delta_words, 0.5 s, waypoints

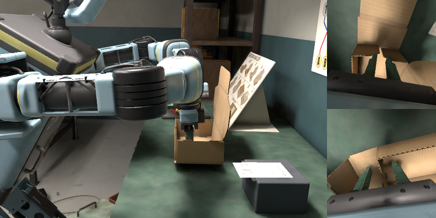R 81 348 866, 7 100 0, 3 0 100, 52. L 113 322 1075, 11 99 -11, 99 -11 -4, 23. Base. Camera 1253, 0 26 97, 100 -1 0

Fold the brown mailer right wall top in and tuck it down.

R up 60 near 10 tipaway 0 L left 2 down 16 away 2 tipaway 1 tipleft 7 open 5 B500500501
